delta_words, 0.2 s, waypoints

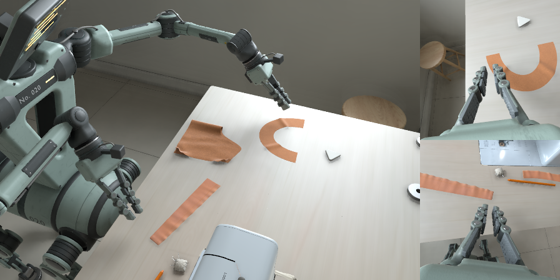R -181 703 530, 49 79 -37, -61 0 -80, 12. L 243 705 958, 63 75 -20, -31 0 -95, 15. Camera 768, 0 67 74, 100 -1 0

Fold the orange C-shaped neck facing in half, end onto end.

R right 0 L right 29 down 14 near 8 tipaway 0
